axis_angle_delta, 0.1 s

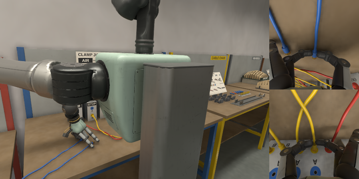R 638 -251 37, 25 4 -97, -9 100 2, 4, tips 0 -11 129, 23 102 130, 0 11 131, -23 102 130. L 447 123 1, 8 -25 -96, 88 48 -5, 7, tips 0 15 128, 23 -101 130, 0 -10 130, -23 -102 130. Base. Camera -389 336 527, 80 -55 -25, -56 -83 4

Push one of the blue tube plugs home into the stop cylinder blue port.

right position: 0.2 0.0 -0.1; rotation: 0.35 0.27 0.90 0.1; thumb: 0.0 -0.1 0.1; index: 0.0 0.1 0.0; middle: 0.0 0.0 0.0; ring: 0.0 0.1 -0.1
left position: 0.0 0.0 -0.1; gripper: 0.0; thumb: 0.0 -1.5 -0.9; index: 0.0 0.0 0.0; middle: 0.0 2.4 -1.8; ring: 0.0 -0.2 -0.1
base: 0.0 0.0 0.0
